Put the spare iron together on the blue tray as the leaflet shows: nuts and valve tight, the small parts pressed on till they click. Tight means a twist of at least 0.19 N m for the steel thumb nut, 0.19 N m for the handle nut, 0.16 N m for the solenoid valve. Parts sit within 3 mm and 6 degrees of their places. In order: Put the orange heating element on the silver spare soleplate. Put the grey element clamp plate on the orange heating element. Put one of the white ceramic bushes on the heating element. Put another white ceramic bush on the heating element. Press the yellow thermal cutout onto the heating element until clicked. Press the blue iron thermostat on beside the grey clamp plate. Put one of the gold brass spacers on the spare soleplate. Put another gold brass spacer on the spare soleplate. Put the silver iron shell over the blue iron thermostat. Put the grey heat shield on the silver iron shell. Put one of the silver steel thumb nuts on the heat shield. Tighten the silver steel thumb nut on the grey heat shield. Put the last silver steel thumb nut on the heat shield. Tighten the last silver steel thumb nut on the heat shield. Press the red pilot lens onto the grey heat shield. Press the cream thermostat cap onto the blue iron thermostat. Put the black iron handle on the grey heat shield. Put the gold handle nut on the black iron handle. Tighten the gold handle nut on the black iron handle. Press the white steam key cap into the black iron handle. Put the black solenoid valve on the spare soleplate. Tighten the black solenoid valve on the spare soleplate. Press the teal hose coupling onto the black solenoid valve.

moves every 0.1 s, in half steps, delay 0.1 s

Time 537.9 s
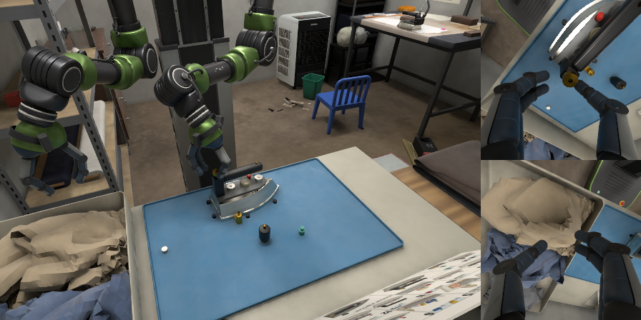C536 R398599366501600500569499573041t500470645i512529647m488529646e419565462 L473619394500600499587500450037t500529645i512475646m488474646e508563474

L484500504t500493499
L483500506
L485500509
L487500513t500494499
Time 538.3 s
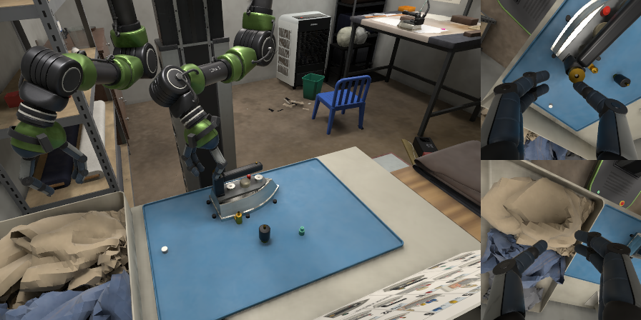C536 R398599366501600500569499573041t500470645i512529647m488529646e419565462 L471619394500600499587500450035t500527645i512475646m488474646e507562473

L489500515
L491498515t500496500
L493498515t500498500
L495498516
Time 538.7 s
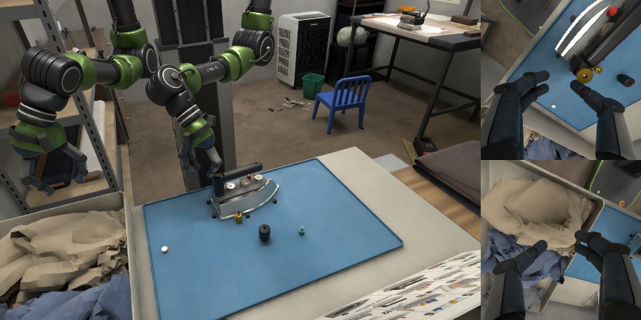C536 R397599366501600500569499573041t500470645i512529647m488529646e419565462 L468618396500600499587500450030t500522645i512475646m488474646e506562473

L497500516t500502500
L497500516t500503500
L497498516t500504500
L499498516t500504501
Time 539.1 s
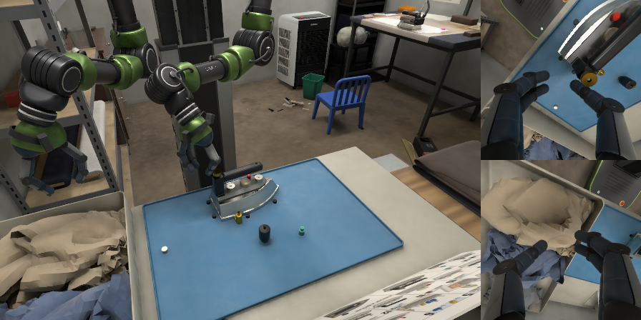C536 R398599366501600500569499573041t500470645i512529647m488529646e419565462 L467618398500600499587500450033t500524645i512475646m488474646e507562474

L501498516t500504501
L504498516t500504501
L508500517
L510500517t500504501
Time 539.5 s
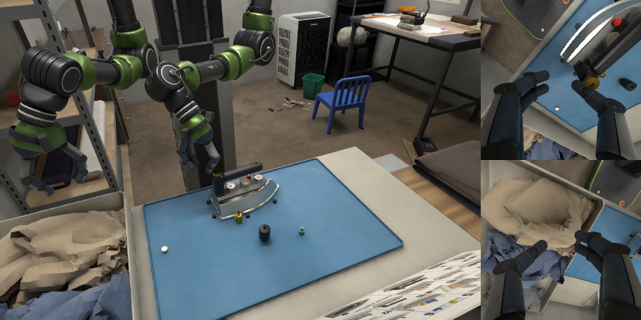C536 R397599366501600500569499573041t500470645i512529647m488529646e419565462 L468618401500600499587500450034t500526645i512475646m488474646e508563476

L511500515
L513500513
L515500507t500504500
L516500505
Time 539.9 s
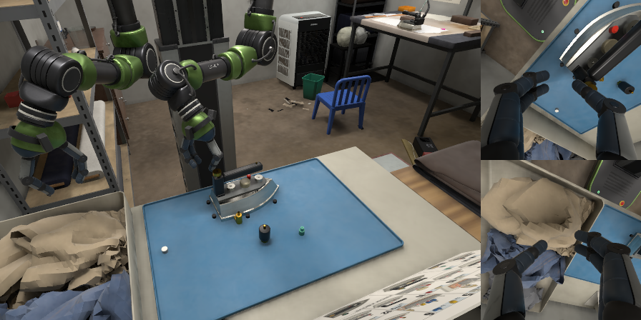C536 R397599366501600500569499573041t500470645i512529647m488529646e419565462 L469618403500600500587500450034t500526645i512475646m488474646e509563478

L516500503
L516502503t500506501
L518502502
L518502500
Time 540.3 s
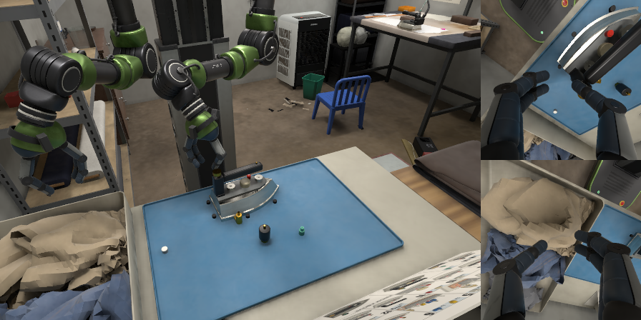C536 R397599366501600500569499573041t500470645i512529647m488529646e419565462 L472618403500600500587500450034t500526645i512475646m488474646e511564479

L516500496
L515500493t500506501
L515498491t500506501
L511498489t500504501
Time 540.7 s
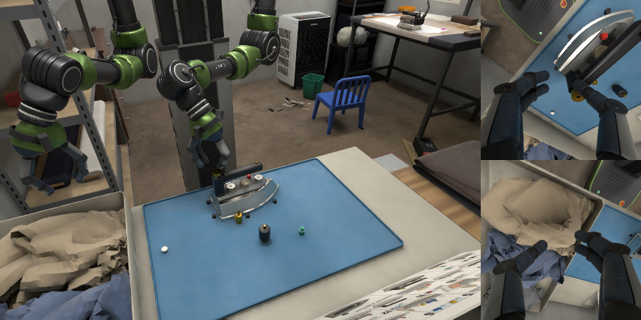C536 R398599366501600500569499573041t500470645i512529647m488529646e419565462 L474619403500600500587500451038t500530646i512475646m488474646e512564480

L509498489
L507500489
L507500491t500498500
L507498491t500497500
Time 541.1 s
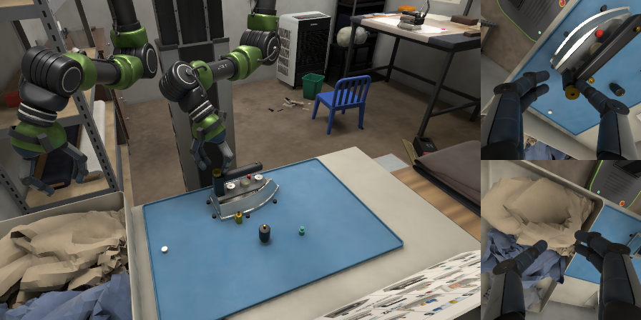C536 R398599366501600500569499573041t500470645i512529647m488529646e419565462 L476619400500600500587500450040t500532646i512475646m488474646e512564479

L503498488t500496500
L501498488
L497498488t500497499
L497500488t500496499
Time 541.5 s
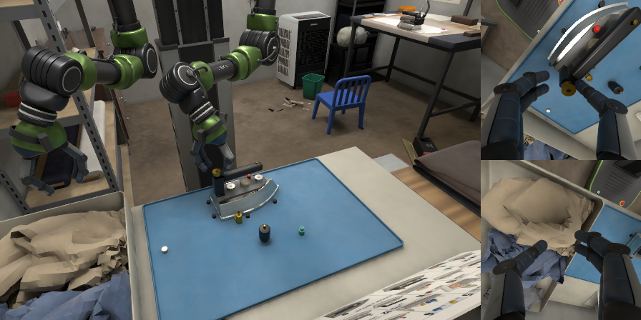C536 R398599366501600500569499573041t500470645i512529647m488529646e419565462 L476619398500600500587500451038t500530646i512475646m488474646e511564477

L495500489t500496499
L493498491t500496499
L491498493t500495499
L489498493
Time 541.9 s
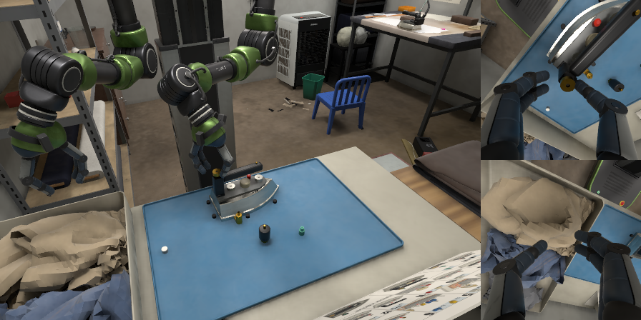C536 R398599366501600500569499573041t500470645i512529647m488529646e419565462 L475619396500600500587500451038t500529646i512475646m488474646e510563476

L487500493
L484500495t500494498
L484500499
L484500503t500494498
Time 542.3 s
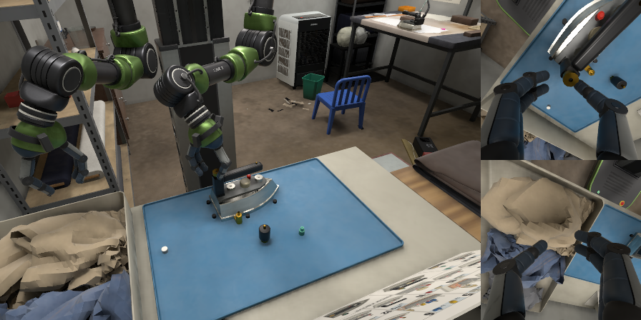C536 R398599366501600500569499573041t500470645i512529647m488529646e419565462 L473619394500600500587500450037t500528645i512475646m488474646e508562474

L485498507t500494499
L485500507t500494499
L487500509t500494499
L489500513
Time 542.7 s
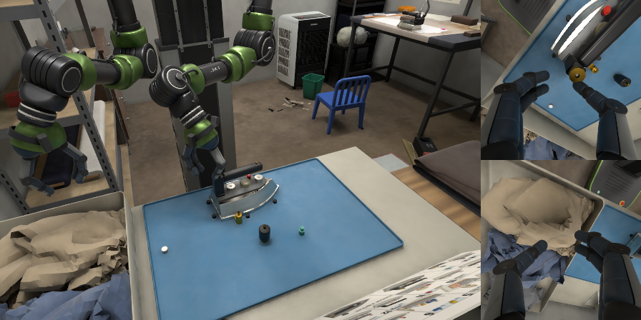C536 R398599366501600500569499573041t500470645i512529647m488529646e419565462 L470619394500600499587500450034t500526645i512475646m488474646e507562473

L491500515
L493500515
L493500515t500499500
L495500516
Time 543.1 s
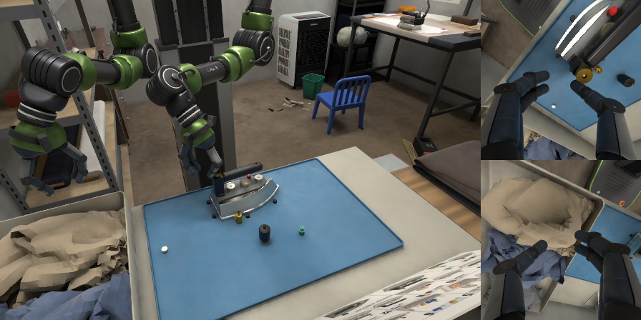C536 R397599366501600500569499573041t500470645i512529647m488529646e419565462 L468619396500600499587500450031t500523644i512475646m488474646e506562473

L496500518t500502500
L498500518t500503501
L498498518t500504501
L499498516
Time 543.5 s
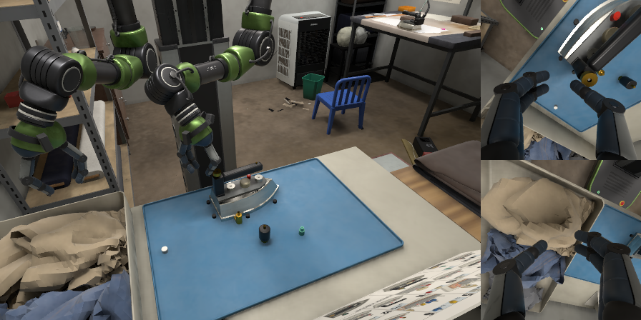C536 R397599366501600500569499573041t500470645i512529647m488529646e419565462 L467619399500600499587500450032t500524645i512475646m488474646e507562474

L503500516t500504501
L504500516t500504501
L508500517t500505501
L510500517
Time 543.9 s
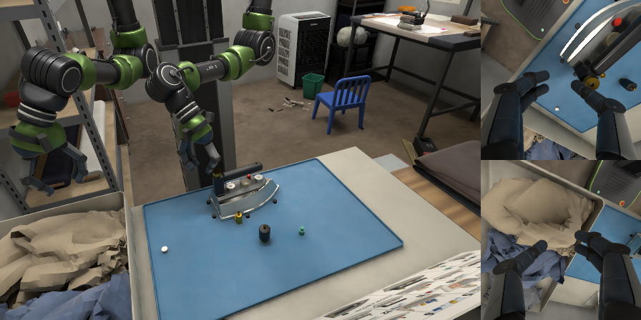C536 R397599366501600500569499573041t500470645i512529647m488529646e419565462 L468619401500600499587500450033t500525645i512475646m488474646e508563476

L511500515t500505501
L513500513t500505501
L513500509t500505501
L515500507
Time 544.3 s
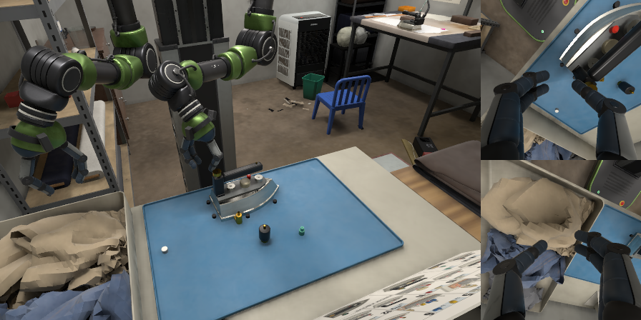C536 R397599366501600500569499573041t500470645i512529647m488529646e419565462 L469619403500600499587500450034t500526645i512475646m488474646e509563478

L516498505t500506501
L516498505
hold
hold
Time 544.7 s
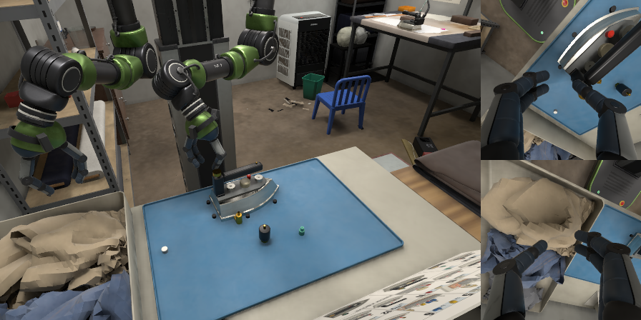C536 R397599366501600500569499573041t500470645i512529647m488529646e419565462 L471618404500600500587500450036t500527646i512475646m488474646e511564479

Lt500505501
L502500500
Lt500504501
hold
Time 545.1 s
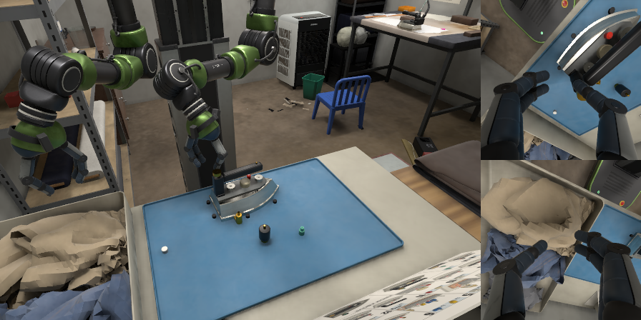C536 R398599366501600500569499573041t500470645i512529647m488529646e419565462 L471618404500600500587500450037t500528646i512475646m488474646e511564479

hold
L506500499t500503500
L511500495
L514500495
L515498493t500503500
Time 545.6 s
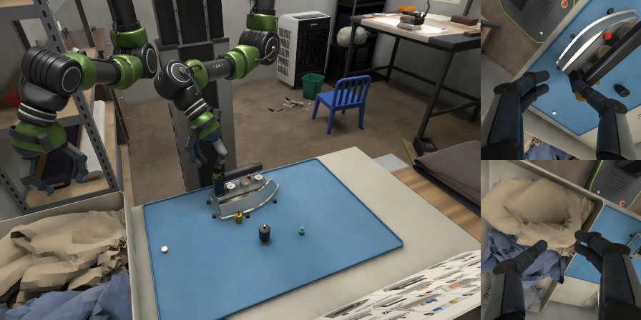C536 R398599366501600500569499573041t500470645i512529647m488529646e419565462 L473619404500600500587500450036t500528645i512475646m488474646e511564480

L515498493
L513498491
L511500489
L509500489t500501500
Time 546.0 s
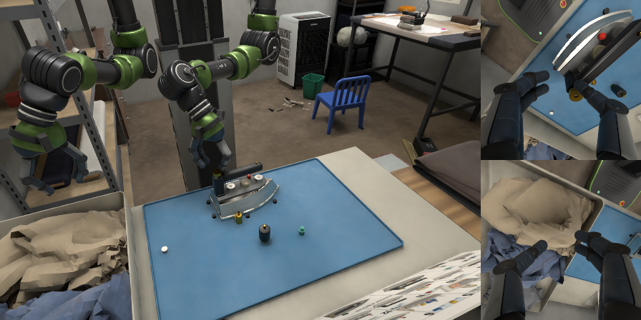C536 R398599366501600500569499573041t500470645i512529647m488529646e419565462 L475619402500600500587500451039t500530646i512475646m488474646e512564480

L507500489t500499500
L505500488
L503498488t500498500
L501498488t500497500
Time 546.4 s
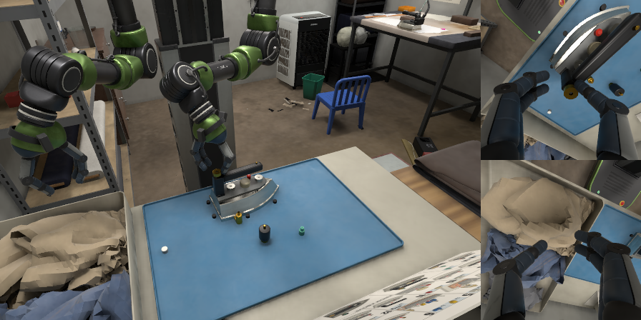C536 R398599366501600500569499573041t500470645i512529647m488529646e419565462 L476619400500600500587500451038t500530646i512475646m488474646e511564479

L497498488
L497498488t500497500
L495498487t500496500
L493498489
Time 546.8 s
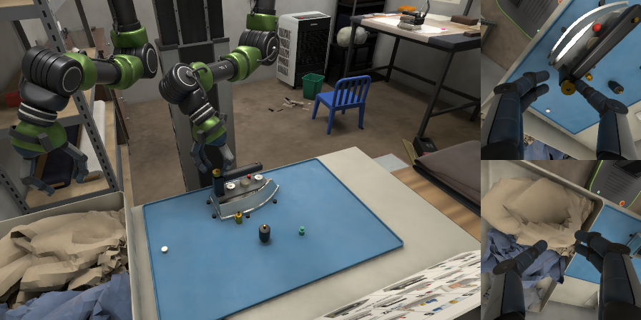C536 R398599366501600500569499573041t500470645i512529647m488529646e419565462 L476619397500600500587500451038t500529646i512475646m488474646e510563477

L489498491
L487498493t500495499
L487498493
L486498495t500494498
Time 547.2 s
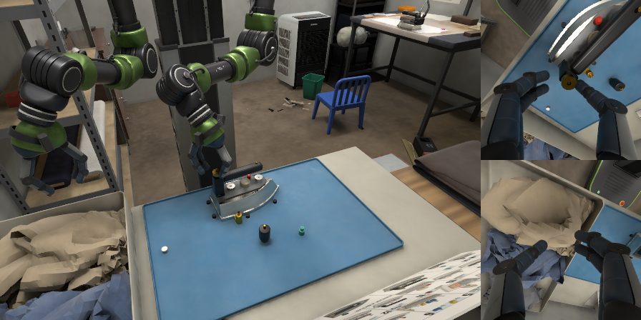C536 R398599366501600500569499573041t500470645i512529647m488529646e419565462 L475619395500600500587500451038t500530646i512475646m488474646e509563475

L484498499t500493498
L484498503
L484498504t500493498
L486498505t500492498
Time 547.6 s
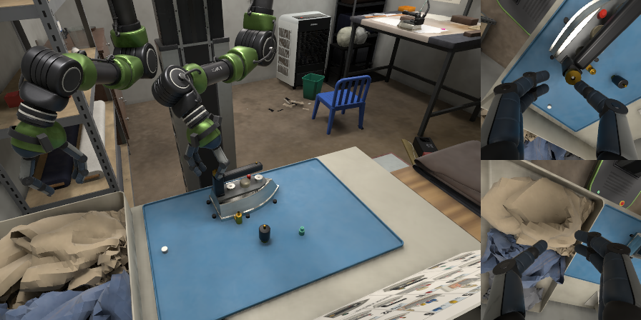C536 R398599366501600500569499573041t500470645i512529647m488529646e419565462 L472619394500600499587500450037t500529646i512475646m488474646e508562473

L487500509
L489500513t500493499
L491500515t500494499
L490500517
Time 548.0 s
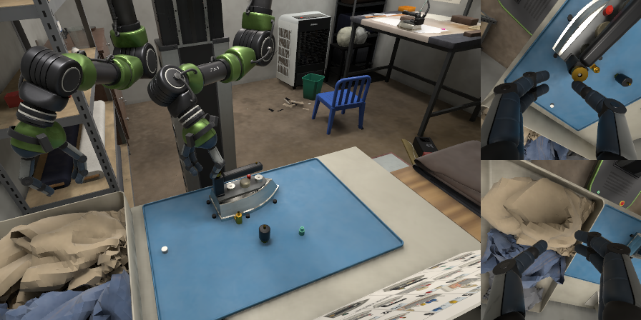C536 R397599366501600500569499573041t500470645i512529647m488529646e419565462 L469618395500600499587500450031t500523645i512475646m488474646e507562473

L492500517t500498500
L494502518
L498502518t500502500
L500502518t500504501
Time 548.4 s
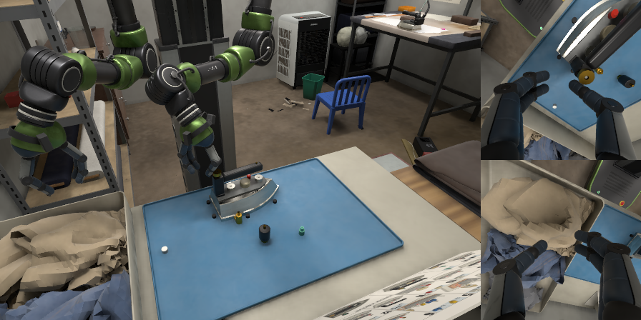C536 R397599366501600500569499573041t500470645i512529647m488529646e419565462 L468619397500600499587500450029t500521644i512475646m488474646e507562474

L501500516t500505501
L501500516t500506501
L503500516t500506501
L506500517t500507501
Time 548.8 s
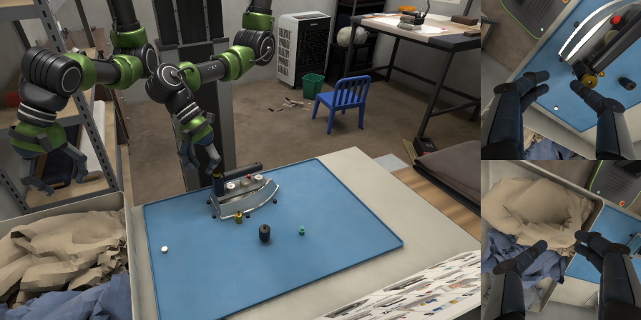C536 R397599366501600500569499573041t500470645i512529647m488529646e419565462 L468619400500600499587500450032t500524645i512475646m488474646e507563475

L508498517
L510498517t500507501
L511498515
L513500513t500507501
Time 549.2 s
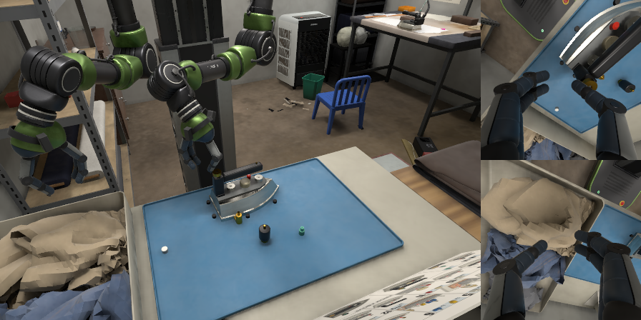C536 R398599366501600500569499573041t500470645i512529647m488529646e419565462 L469618402500600499587500450034t500526645i512475646m488474646e509563477

L513500509t500506502
L515500507t500506502
L516500505t500506502
L518500504
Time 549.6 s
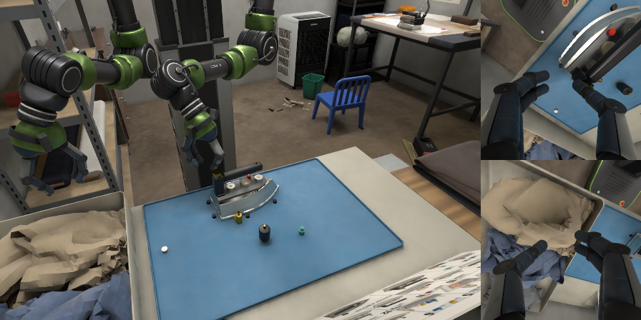C536 R397599366501600500569499573041t500470645i512529647m488529646e419565462 L470618403500600499587500450035t500527646i512475646m488474646e510564479

L518500502
L516500497
L515500493
L515500491
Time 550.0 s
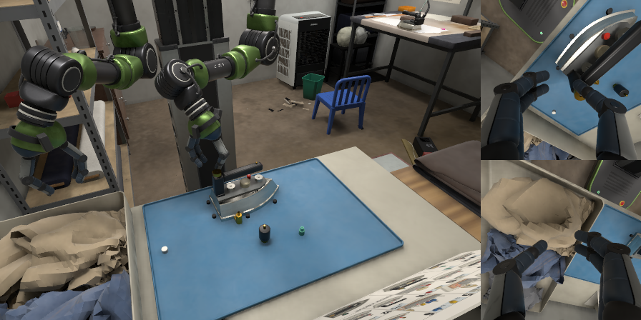C536 R398599366501600500569499573041t500470645i512529647m488529646e419565462 L473618403500600500587500451037t500528646i512475646m488474646e511564480

L513500491t500504500
L511500491
L509500489
L507500487t500500499
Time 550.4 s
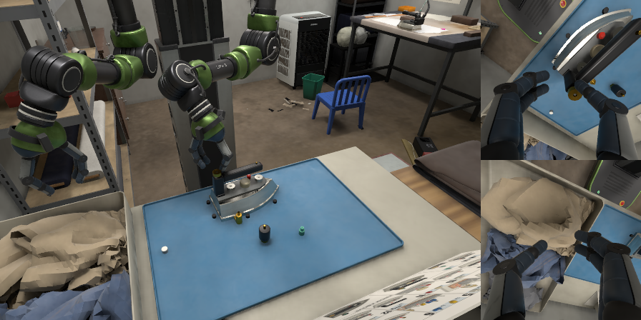C536 R398599366501600500569499573041t500470645i512529647m488529646e419565462 L475619402500600500587500451040t500531646i512475646m488474646e512564479

L507498487
L505498488t500497499
L503498490t500497500
L499498490t500497500
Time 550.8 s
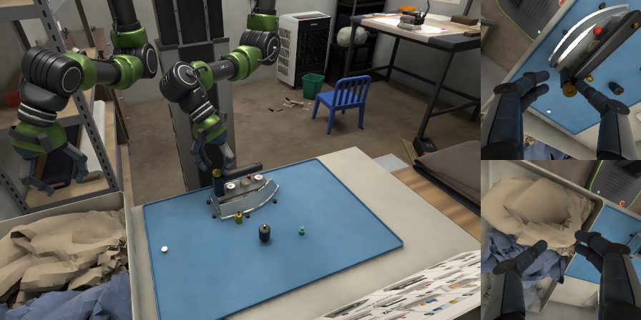C536 R398599366501600500569499573041t500470645i512529647m488529646e419565462 L476619399500600500587500451039t500530646i512475646m488474646e511564478

L497498488t500496500
L497498486
L495500487t500496499
L491500489t500495499
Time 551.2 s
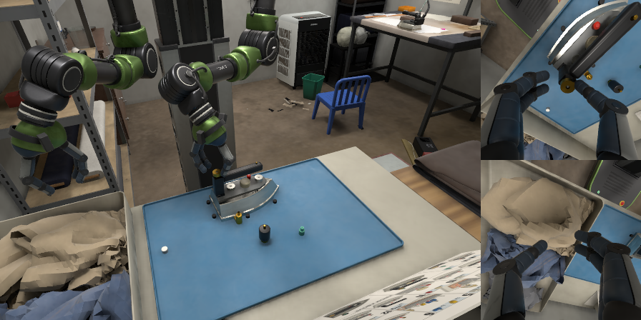C536 R398599366501600500569499573041t500470645i512529647m488529646e419565462 L476619396500600500587500451038t500529646i512475646m488474646e510563476

L489500491
L487498493
L486498495t500495499
L486498497t500494499
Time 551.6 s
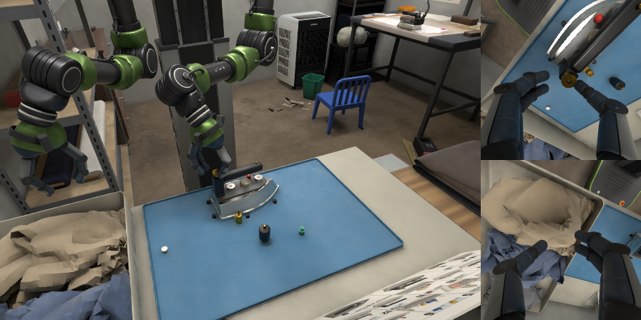C536 R398599366501600500569499573041t500470645i512529647m488529646e419565462 L474619395500600500587500451037t500529646i512475646m488474646e509563474

L486500499
L486500503
L484500504t500494499
L486498505
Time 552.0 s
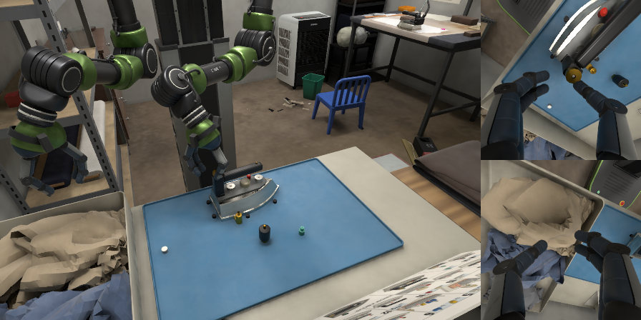C536 R398599366501600500569499573041t500470645i512529647m488529646e419565462 L472619394500600499587500450036t500528646i512475646m488474646e507562473

L485498509
L489500511
L489500513
L491500513t500499500
